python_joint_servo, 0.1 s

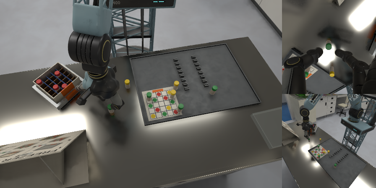R joints -3 33 -13 109 11 40 113, 681 -82 962, 0 0 -100, -63 -77 0, 32, tips 0 -28 176, 30 125 157, 0 26 178, -30 123 158. Torso joints 530. Camera 1022 30 1583, -51 2 -86, 4 100 0
arm.servo_j([-0.048, 0.573, -0.229, 1.895, 0.190, 0.697, 1.965])
arm.gripper.move(0.032)
arm.move_thumb(0.000, -0.028, 0.176)
arm.move_index(0.030, 0.125, 0.157)
arm.move_middle(0.000, 0.026, 0.178)
arm.move_ring(-0.030, 0.123, 0.158)
torso.move(0.530)

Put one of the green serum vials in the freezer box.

arm.servo_j([-0.044, 0.597, -0.223, 1.902, 0.200, 0.667, 1.957])
arm.move_index(0.030, 0.124, 0.157)
arm.move_middle(0.000, 0.027, 0.177)
arm.move_ring(-0.030, 0.125, 0.157)
